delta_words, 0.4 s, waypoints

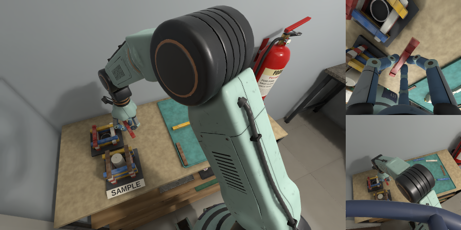R -189 545 382, -5 100 -3, 82 5 57, 16, tips 0 -19 147, 11 9 145, -12 9 145. Base. Head -22 51. Camera 1533, 0 77 63, 100 0 0

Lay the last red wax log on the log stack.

R left 74 down 12 away 4 tipnear 1 cw 12 tipleft 1 close 14t500507496i498495499m503496498 B500500500 E500500
